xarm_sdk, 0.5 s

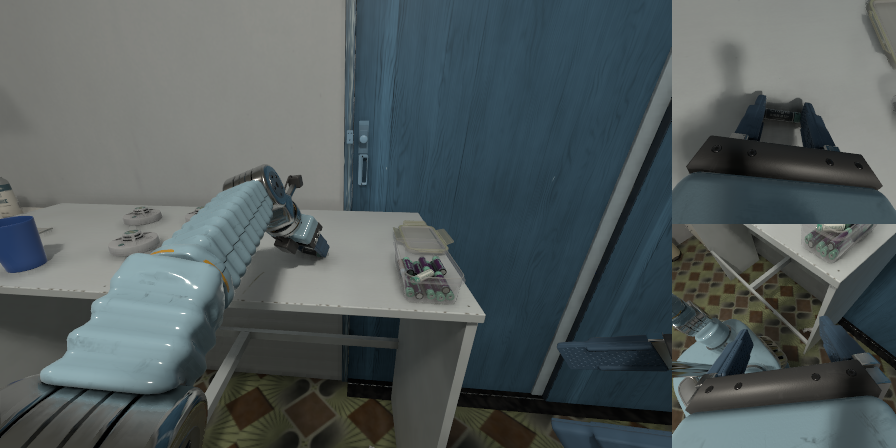R 256 -214 953, 47 61 -63, 81 -58 4, 94. L 572 106 940, 64 -25 -72, -37 -93 0, 49. Camera 64 7 1198, 93 8 -36, 9 -100 0
right.set_servo_cartesian([255.5, -213.7, 953.0, 176.0, -50.7, 57.4])
right.set_gripper_position(850)
left.set_servo_cartesian([571.9, 105.9, 940.1, -179.9, -43.8, -21.8])
left.set_gripper_position(445)

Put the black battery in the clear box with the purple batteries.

right.set_servo_cartesian([255.5, -213.7, 953.1, 175.9, -50.6, 57.4])
left.set_servo_cartesian([552.1, 52.4, 992.1, -180.0, -44.8, -33.5])
left.set_gripper_position(358)
